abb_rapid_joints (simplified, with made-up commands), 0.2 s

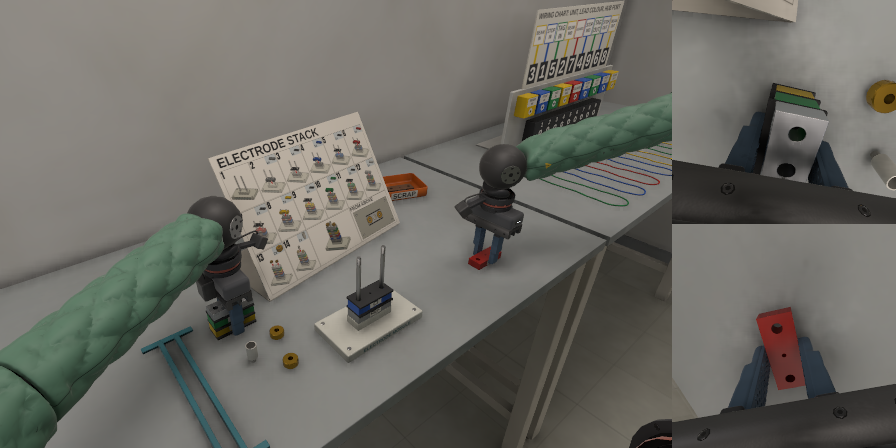R joints 115 32 -112 116 -74 74 -34, 656 -30 19, 0 0 -100, 93 37 0, 29. L joints 129 82 -126 118 96 -90 146, 607 527 12, 0 0 -100, -93 -38 0, 38. Torso joints 477. Camera -14 489 561, 83 -22 -51, -26 -96 -2
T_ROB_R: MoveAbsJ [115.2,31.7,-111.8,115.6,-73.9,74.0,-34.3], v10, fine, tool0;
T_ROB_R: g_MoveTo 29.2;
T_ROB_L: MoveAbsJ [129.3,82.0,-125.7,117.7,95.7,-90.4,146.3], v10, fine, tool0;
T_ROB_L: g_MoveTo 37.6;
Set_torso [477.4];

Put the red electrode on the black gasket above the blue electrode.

T_ROB_R: MoveAbsJ [116.3,32.0,-110.5,115.1,-72.3,75.5,-34.9], v30, fine, tool0;
T_ROB_R: g_MoveTo 0.0;
T_ROB_L: MoveAbsJ [129.3,82.0,-125.7,117.7,95.7,-90.3,146.3], v10, fine, tool0;
T_ROB_L: g_MoveTo 27.5;
